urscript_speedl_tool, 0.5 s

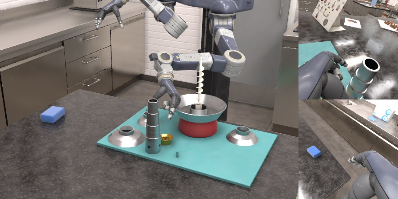R -190 442 1951, 3 91 -42, -100 0 -7, 96, tips 15 -12 123, 21 106 124, 4 106 125, -13 107 122, -28 104 102. L 38 621 1349, -48 67 -57, -77 0 64, 55, tips 15 1 124, 15 -96 126, 6 -43 74, -10 -40 66, -21 -39 59. Base. Camera 776, 0 39 92, 100 0 0

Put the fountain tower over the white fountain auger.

speedl(in_tool([0.000, 0.000, 0.000, 0.00, 0.00, 0.00]), a=5) # right
rq_move(0) # right
set_thumb([0.000, 0.000, 0.000]) # right
set_index([0.000, 0.000, 0.000]) # right
set_middle([0.000, 0.000, 0.000]) # right
set_ring([0.000, 0.000, 0.000]) # right
set_little([0.000, 0.000, 0.000]) # right
speedl(in_tool([0.015, 0.001, 0.056, 0.00, 0.00, 0.00]), a=5) # left
rq_move(173) # left
set_thumb([0.000, -0.030, 0.000]) # left
set_index([0.000, 0.036, 0.000]) # left
set_middle([0.000, 0.000, 0.000]) # left
set_ring([0.000, 0.000, 0.000]) # left
set_little([0.000, 0.000, 0.000]) # left
set_base([0.000, 0.000, 0.000])
